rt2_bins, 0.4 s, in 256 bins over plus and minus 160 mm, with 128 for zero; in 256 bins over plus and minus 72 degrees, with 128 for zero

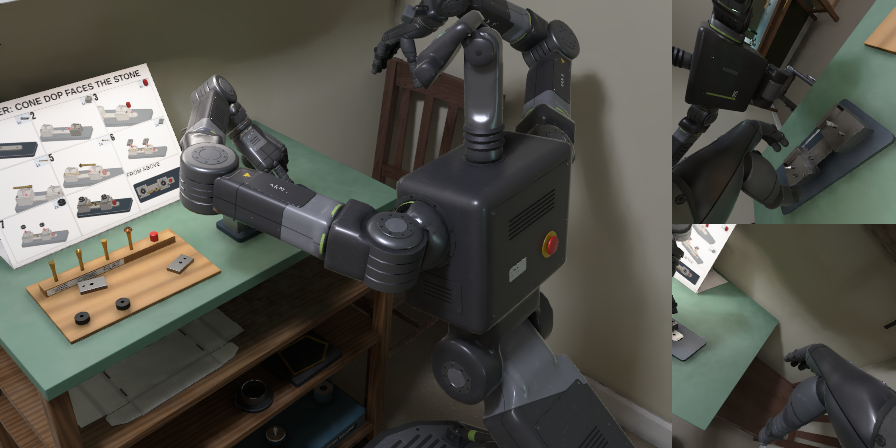R 431 -236 253, 0 0 -100, 100 0 0, 96, tips 15 -12 123, 21 106 124, 4 106 125, -13 107 122, -28 104 102. L 499 74 68, 0 -36 -93, 100 -2 0, 60, tips 14 -9 125, 24 -84 125, 6 -84 125, -10 -42 59, -22 -40 53. Camera -457 897 810, 57 -61 -55, -72 -69 2

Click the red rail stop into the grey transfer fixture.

0 128 128 128 128 128 128 0 128 128 128 128 128 128 128 128 128 128 128 128 128 128 128 128 129 133 128 128 128 90 128 128 128 128 128 128 128 128 128 128 128 132 128 128 132
